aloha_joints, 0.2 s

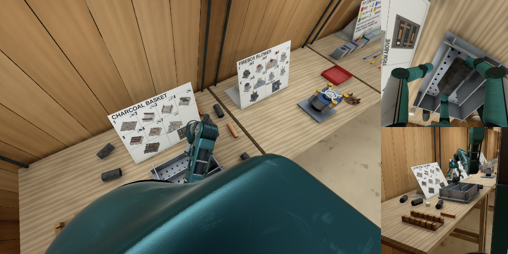R joints 59 6 115 26 -90 144, 310 -285 141, 0 0 -100, -97 26 0, 82, tips 0 -35 152, 49 28 153, -49 28 153. Torso joints 830. Base. Camera 80 -46 850, 38 -35 -86, -67 -74 0
[1.024, 0.099, 2.008, 0.457, -1.563, 2.506, 0.55, 0.000, -0.035, 0.152, 0.049, 0.028, 0.153, -0.049, 0.028, 0.153, 0.830, 0.000, 0.000, 0.000]

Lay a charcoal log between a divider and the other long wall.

[0.988, 0.065, 2.034, 0.451, -1.555, 2.509, 0.45, 0.000, -0.035, 0.152, 0.035, 0.020, 0.152, -0.035, 0.020, 0.152, 0.830, 0.000, 0.000, 0.000]
